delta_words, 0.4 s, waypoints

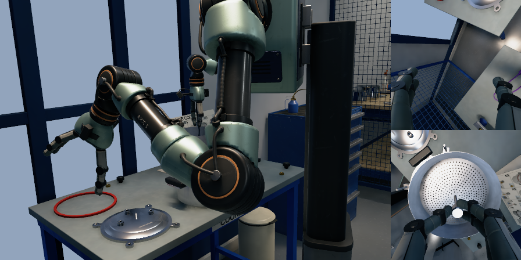R 1 252 1373, 0 100 4, -24 -4 97, 10, tips 0 -14 145, 12 9 146, -12 16 147. L -285 236 758, -55 81 20, 76 58 -28, 126, tips 0 75 145, 12 -74 147, -12 -74 147. Base. Camera 556, -1 20 98, 100 4 0

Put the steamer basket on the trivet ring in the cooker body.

R right 11 down 38 near 47 tipaway 1 close 9t500522489i500486494m500478490 L right 0 B500500500
